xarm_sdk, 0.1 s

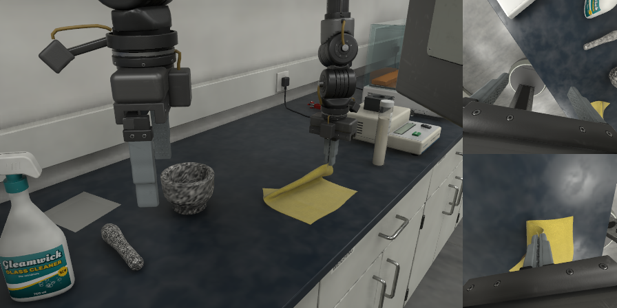R 83 -581 874, 0 0 -100, -77 64 0, 2. L 453 -59 1107, 0 0 -100, 0 -100 0, 110. Camera 381 339 1293, -3 -92 -39, -100 4 -1
right.set_servo_cartesian([83.0, -580.6, 874.3, -179.8, 0.0, -129.8])
right.set_gripper_position(15)
left.set_servo_cartesian([453.1, -59.0, 1106.8, -180.0, 0.0, 0.0])
left.set_gripper_position(850)

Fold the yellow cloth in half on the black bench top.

right.set_servo_cartesian([63.1, -563.0, 863.0, -180.4, 0.1, -130.7])
right.set_gripper_position(0)
left.set_servo_cartesian([453.2, -59.7, 1106.7, -180.0, 0.0, 0.0])
